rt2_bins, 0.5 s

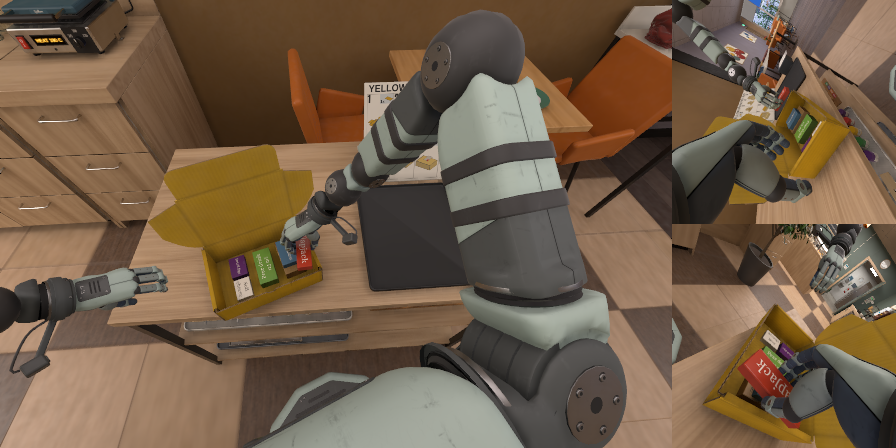R 448 -97 862, -1 -1 -100, 26 97 -1, 29, tips 13 18 105, 17 60 105, 3 60 105, -11 59 102. L 450 220 913, 26 -16 -95, 0 99 -17, 48, tips 13 -9 105, 18 -69 105, 3 -70 105, -10 -70 102. Base. Head -25 55. Camera 120 -29 1430, 52 -24 -82, -42 -91 0

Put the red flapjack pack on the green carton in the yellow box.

0 162 198 116 128 127 172 211 128 128 128 128 128 128 128 128 128 128 128 128 128 128 128 128 128 128 102 128 128 128 128 128 128 128 128 128 128 128 128 128 128 128 128 128
